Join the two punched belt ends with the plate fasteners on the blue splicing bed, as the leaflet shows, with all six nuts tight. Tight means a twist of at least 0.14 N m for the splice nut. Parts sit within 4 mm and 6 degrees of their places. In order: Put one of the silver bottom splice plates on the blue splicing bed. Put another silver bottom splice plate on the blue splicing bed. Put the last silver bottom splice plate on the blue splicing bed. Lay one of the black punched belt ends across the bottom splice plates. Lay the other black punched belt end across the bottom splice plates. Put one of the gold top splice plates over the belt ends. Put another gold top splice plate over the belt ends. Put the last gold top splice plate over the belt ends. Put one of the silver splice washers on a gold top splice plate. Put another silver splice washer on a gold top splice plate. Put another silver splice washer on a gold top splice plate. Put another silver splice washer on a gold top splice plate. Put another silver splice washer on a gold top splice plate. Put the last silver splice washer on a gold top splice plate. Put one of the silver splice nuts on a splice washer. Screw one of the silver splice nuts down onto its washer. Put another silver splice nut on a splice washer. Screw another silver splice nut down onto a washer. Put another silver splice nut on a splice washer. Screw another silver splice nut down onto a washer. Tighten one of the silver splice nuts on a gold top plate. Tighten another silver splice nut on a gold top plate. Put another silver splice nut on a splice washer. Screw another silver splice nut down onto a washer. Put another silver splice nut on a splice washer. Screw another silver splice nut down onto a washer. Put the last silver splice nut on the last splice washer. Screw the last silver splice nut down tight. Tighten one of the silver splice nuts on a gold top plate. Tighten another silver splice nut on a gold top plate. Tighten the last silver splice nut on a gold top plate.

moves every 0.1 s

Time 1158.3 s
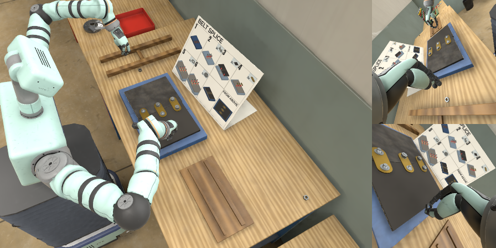C556 R484736394500600499563500578006t513527604i513552605m506538554e467676303 L431721490499600500422499563000t511451599i517467602m504463602e344690516

R488499541501494500500
R488499542501494500500
R488498542501494500500
R489498538501494500500
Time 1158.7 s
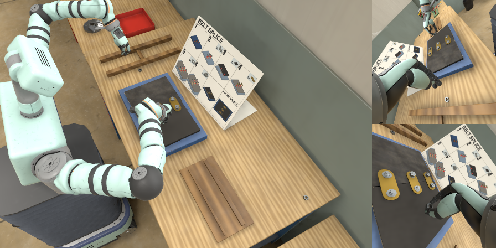C556 R479736414500600499555501583006t513527604i513552605m506538554e474675322 L431721491499600500422499563000t511451599i517467602m504463602e344690516

R490499533501495500500
R492503526501496500500
R494507519501496499500
R496509510501497499500
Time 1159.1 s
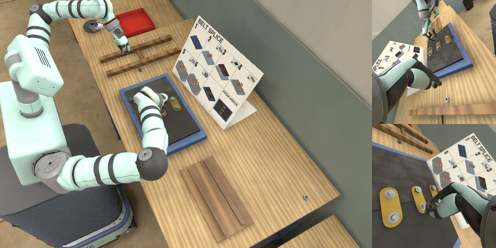C556 R475738426500600500549500587006t513527604i513552605m506538554e476677334 L431721491499600500422499563000t511451599i517467602m504463602e344690516

R498508503500498500500e502505506
R500505499e501503503
Re500500501
R499499498501500500500
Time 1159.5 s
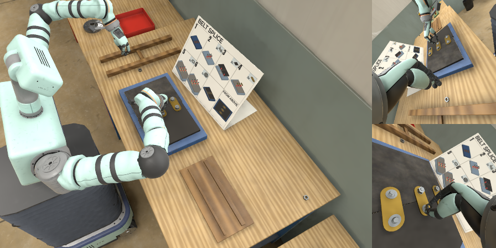C556 R475741427500600499548501588006t513527604i513552605m506538554e477678336 L431721491499600500422499563000t511451599i517467602m504463602e344689516

hold
hold
hold
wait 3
R500498498
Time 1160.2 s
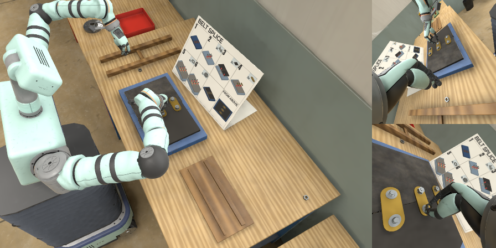C556 R475741427500600500548500588006t513527604i513552605m506538554e477677335 L431721491499600500422499563000t511451599i517467602m504463602e344689516

hold
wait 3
R500499499
hold
R500500499
